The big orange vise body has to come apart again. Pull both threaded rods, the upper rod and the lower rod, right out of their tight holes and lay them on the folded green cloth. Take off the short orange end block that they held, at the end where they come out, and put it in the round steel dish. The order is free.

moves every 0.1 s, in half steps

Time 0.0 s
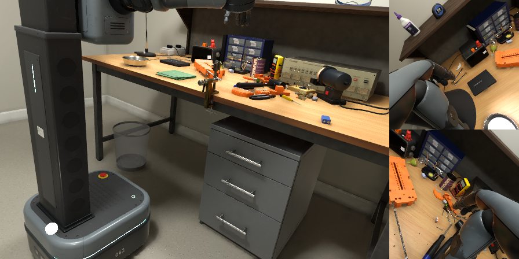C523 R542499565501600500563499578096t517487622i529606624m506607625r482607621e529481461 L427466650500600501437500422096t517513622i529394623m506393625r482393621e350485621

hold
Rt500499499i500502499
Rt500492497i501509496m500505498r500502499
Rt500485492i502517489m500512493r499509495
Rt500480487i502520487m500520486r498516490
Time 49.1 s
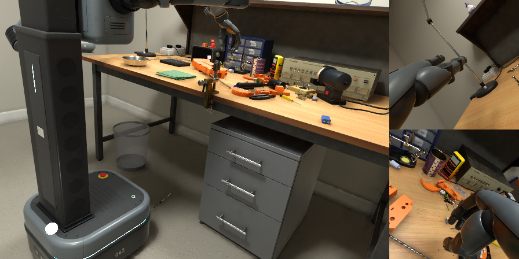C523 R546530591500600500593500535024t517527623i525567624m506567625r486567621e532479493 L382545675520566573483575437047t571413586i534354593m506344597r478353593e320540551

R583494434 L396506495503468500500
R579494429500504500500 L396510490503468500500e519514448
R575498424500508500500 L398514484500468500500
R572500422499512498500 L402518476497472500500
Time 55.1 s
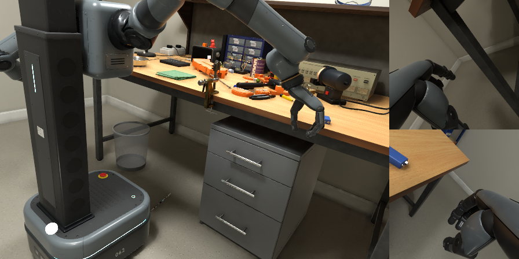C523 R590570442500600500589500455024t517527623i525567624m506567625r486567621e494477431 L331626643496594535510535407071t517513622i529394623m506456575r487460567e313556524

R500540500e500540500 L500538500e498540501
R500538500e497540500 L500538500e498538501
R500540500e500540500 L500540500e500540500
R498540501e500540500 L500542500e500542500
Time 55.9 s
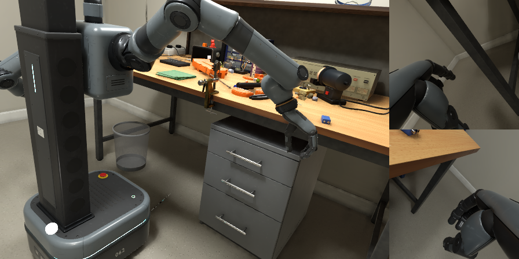C523 R590588442500600500589500455024t517527623i525567624m506567625r486567621e494495431 L331644643496594535510535407071t517513622i529394623m506456575r487460567e313574524

R500542500e500542500 L500542500e500542500
R500542500e500542500 L500542500e500542500
R500540500e500540500 L500540500e500540500
R500538500e500540500 L500538500e498538501
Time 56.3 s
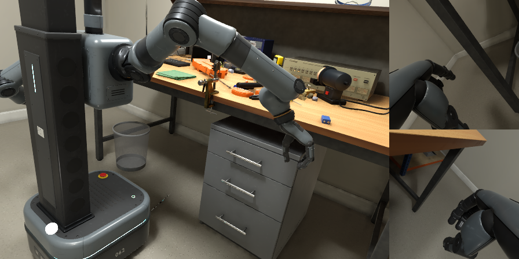C523 R590597442500600500589500455024t517527623i525567624m506567625r486567621e494504431 L331653643496594535510535407071t517513622i529394623m506456575r487460567e313583524

R500542500e500540500 L500542500e500542500
R500540500e500542500 L500542500e500542500
R500542500e500542500 L500542500e500542500
R500540500e499540498 L500540500e498540501
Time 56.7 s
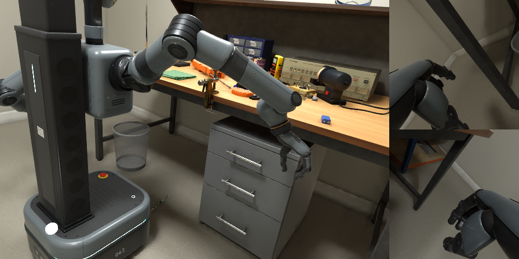C523 R590607442500600500589500455024t517527623i525567624m506567625r486567621e494513431 L331662643496594535510535407071t517513622i529394623m506456575r487460567e313592524

R500542500e500540500 L500542500e500542500
R500540500e500540500 L500540500e500542500
R500542500e500542500 L500542500e500542500
R500540500e499542498 L500540500e500540500
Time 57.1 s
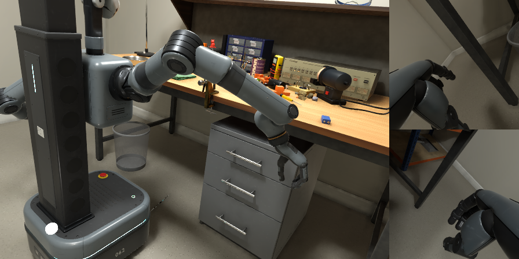C523 R590616442500600500589500455024t517527623i525567624m506567625r486567621e494522431 L331671643496594535510535407071t517513622i529394623m506456575r487460567e313601524

R500538500e499540498 L500538500e500538500
R500536500e500538500 L500536500e500538500
R500538500e500538500 L500538500e500538500
R500540500e500538500 L500540500e500540500
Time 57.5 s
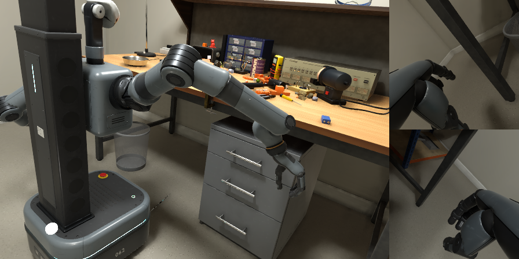C523 R590624442500600500589500455024t517527623i525567624m506567625r486567621e494531431 L331679643496594535510535407071t517513622i529394623m506456575r487460567e313609524

R500540500e500540500 L500542500e500540500
R500538500e498538501 L500540500e498540501
R500540500e498540501 L500540500e498540501
R498538501e497542500 L500538500e497538500
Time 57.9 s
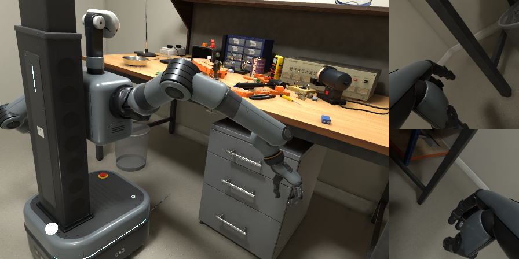C523 R590633442500600500589500455024t517527623i525567624m506567625r486567621e494540431 L331688643496594535510535407071t517513622i529394623m506456575r487460567e313618524

R498534501e496540498 L500532500e496534501
R500526500e496534498 L500526500e493528500
R500520500e497526500 L499522498e497522500
R500514500e500516500 L500516500e500516500
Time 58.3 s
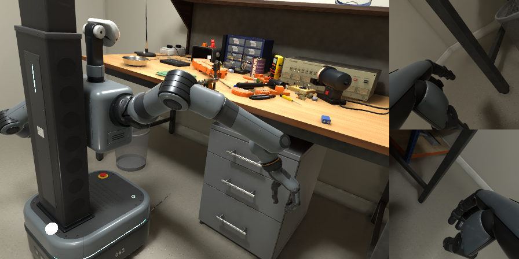C523 R590638442500600500589500455024t517527623i525567624m506567625r486567621e493547431 L331694643496594535510535407071t517513622i529394623m506456575r487460567e312624524

R500508500e500508500 L500508500e501508502
Le500502500
hold
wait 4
L518506497497512502500t500498501i500502501
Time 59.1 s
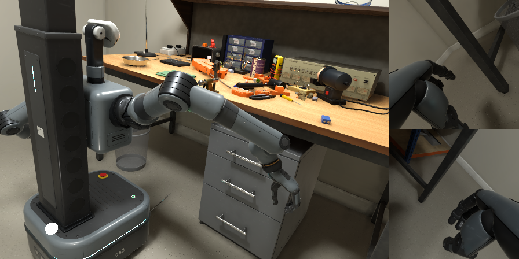C523 R590639442500600500589500455024t517527623i525567624m506567625r486567621e493548431 L331694643496594535510535407071t517513622i529394623m506456575r487460567e312625524

L538512494495524504500t500497501i499505502
L548516491492530503500i499507502
L552518489491532504500t500495501i499510502m500500497r500500497
L553516491494534505500t500497501i500503500m500500499r500500499
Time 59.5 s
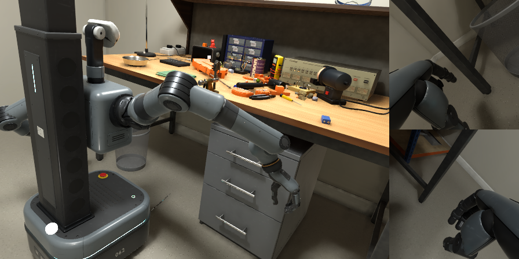C523 R590639442500600500589500455024t517527623i525567624m506567625r486567621e493548431 L341698641500595530489530405063t517509623i528403626m506456574r487459566e308622529

L553516491494534505500t500494500i500502499m500500501
L553516491491534504500t500496501i500499500m500500501
L553516491491534504500t500493501i500504501m500500498r500500498
L553516491492534503500t500497500i500503500m500500501r500500501
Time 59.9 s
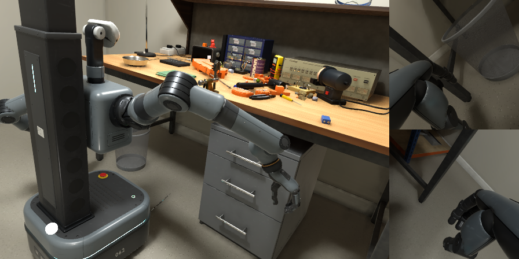C523 R590639442500600500589500455024t517527623i525567624m506567625r486567621e493548431 L353701639503597524464524410056t517503624i528405626m506456574r487460565e304617538

L553516491494532505500i500501499m500500501
L554516492494532505500t500499499i500500499
L554516492492534503500t500498499i500502499
L554514492491534504500t500497499i500504499
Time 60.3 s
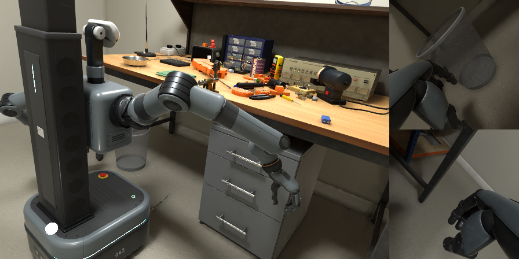C523 R590639442500600500589500455024t517527623i525567624m506567625r486567621e493548431 L365705636505598519441518421051t517499624i528408625m506456575r487460567e302614551

L556514491491534504500t500495496i500505497
L554514489491532504500t500494493i500506493
L554514489492532503500t500495493i500505493
L554514492494534505500t500496493i500504493
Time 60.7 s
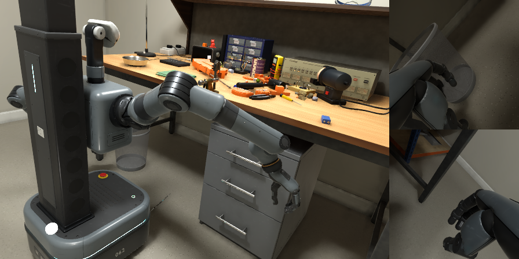C523 R590639442500600500589500455024t517527623i525567624m506567625r486567621e493548431 L377708634505599512423511437040t517492617i527416618m506456575r487460567e303609567

L556514491492534506500t500498500i500501500
L557512493491534504500t500495500i500505500m500500498r500500498
L554512492492532503500t500496493i500504493m500500501r500501500
L556512491492534503500t500497493i500503493m500500501r500500501
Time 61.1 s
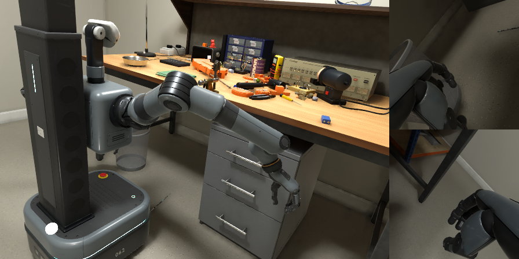C523 R590639442500600500589500455024t517527623i525567624m506567625r486567621e493548431 L389712631503600505409505459032t518487614i527421615m506456574r487460566e310606585

L556512491492532506500t500498494i500501494m500500501r500500501
L546510495494528505500t500496497i500504498
L536508495494522502500t499500500i500501500
R500500500 L521506494496514501500t500497499i500503499m500500498r500500498
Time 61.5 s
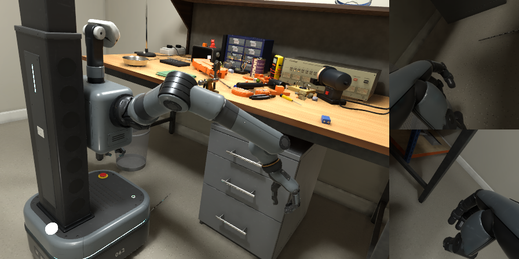C523 R590639442500600500589500455024t517527623i525567624m506567625r486567621e493548431 L399714629500600500402500479027t517484608i527424609m506456575r487460567e319604599

Lt500498500i500502500m500500499r500500499
Li500502499
Li500501500m500500501r500500501
L504500499
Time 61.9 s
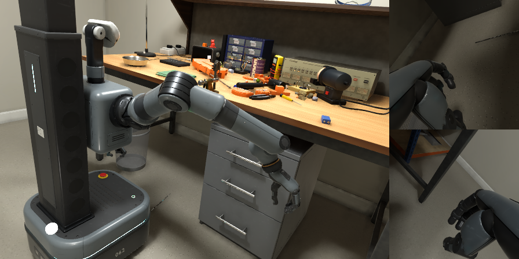C523 R590639442500600500589500455024t517527623i525567624m506567625r486567621e493548431 L400714629500600500402500481024t518482608i526426609m506456574r487460566e320604600

L520506490500504500500
L540512480500510500500
L560518470500514500500
R500500500 L574522462500518500500
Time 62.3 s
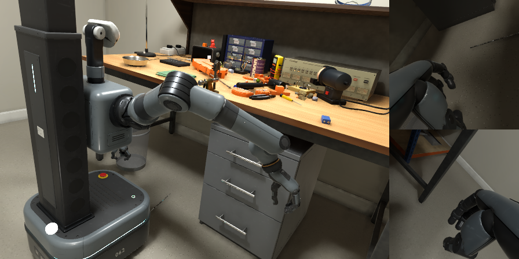C523 R590639442500600500589500455024t517527623i525567624m506567625r486567621e493548431 L410717624500600500401500489024t518482608i526426609m506456575r487460567e325607603

L583526458500520500500
L584526455500520500500
L583526454500520500500
L583528451500522500500
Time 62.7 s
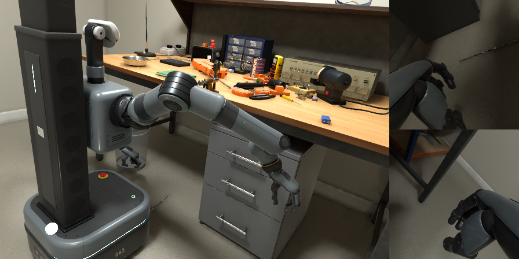C523 R590639442500600500589500455024t517527623i525567624m506567625r486567621e493548431 L428723614500600500400500505024t518482608i526426609m506456575r487460567e340613611

L581528448500522500500t500498499i500502499m500500499r500500499
L578528444500520500500i500502500m500500501r500500501
L575530444500520500500t500499500i500501500m500501500r500500501
L573532441500520500500t500497500i500503500m500500498r500500498
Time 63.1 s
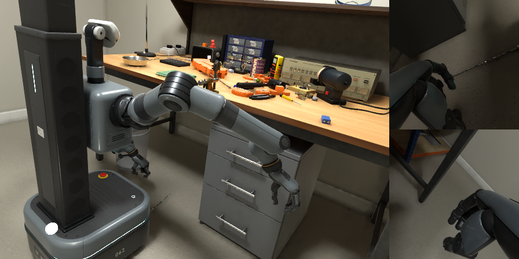C523 R590639442500600500589500455024t517527623i525567624m506567625r486567621e493548431 L445730602500600500402500521021t518480607i526428608m506457575r487460567e357620615

L571532437500520500500t500496500i500503500m500500499r500500499
L568530437500520500500t500499500i500501500
L569530436499522498500i500501500m500500501r500500501
L569532436499520498500t500497500i500504500m500500501
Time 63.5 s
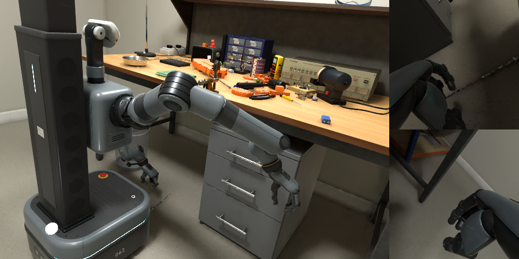C523 R590639442500600500589500455024t517527623i525567624m506567625r486567621e493548431 L460737588500600499407500536018t518478607i526430608m506456574r487460566e375627612

L563532438500518500500
L560528443500518500500t500496500i500504500
L545520457500514500500t500497500e549526466
L530514470500510500500
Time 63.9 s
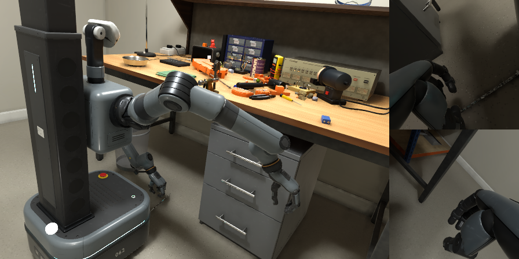C523 R590639442500600500589500455024t517527623i525567624m506567625r486567621e493548431 L471743577500600499412500547011t518473607i526435608m506456575r487460566e390633605

L514508485t500501500
L506500495t500500499i500503499m500500499r500500499
Lt499500500i500501501m500500501r500500501
Lt500499500i500501500m500500501r500500501
